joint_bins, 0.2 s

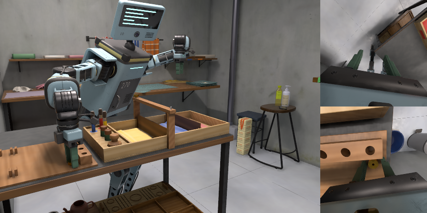R joints 88 83 -69 45 -85 81 -102, 347 -794 22, 1 0 -100, 89 -47 0, 41. L joints 136 42 -79 117 -68 103 -101, 402 165 257, 0 0 -100, -2 -100 0, 60. Torso joints 388. Base. Camera 927 -1371 377, -39 90 -21, 92 40 -1

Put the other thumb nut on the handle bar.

127 129 128 128 129 128 126 87 128 128 128 128 128 128 128 139 128 128 128 128
